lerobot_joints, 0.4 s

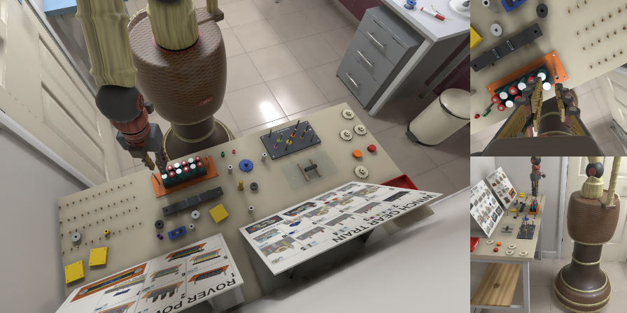R joints 37 12 33 104 0 31 0, 421 -293 119, 0 0 -100, -60 -80 0, 23. Torso joints 250. Base. Camera 812 -298 774, -38 29 -88, 57 82 2
{"j1.pos": 36.9, "j2.pos": 11.6, "j3.pos": 33.4, "j4.pos": 103.5, "j5.pos": -0.2, "j6.pos": 31.1, "j7.pos": 0.4, "grip.pos": 17, "t1.pos": 249.7, "forward.pos": 0.0, "left.pos": 0.0, "turn_left.pos": 0.0}

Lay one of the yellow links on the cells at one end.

{"j1.pos": 42.1, "j2.pos": 21.0, "j3.pos": 28.9, "j4.pos": 90.9, "j5.pos": -0.1, "j6.pos": 38.8, "j7.pos": 21.8, "grip.pos": 42, "t1.pos": 249.6, "forward.pos": 0.0, "left.pos": 0.1, "turn_left.pos": 0.0}
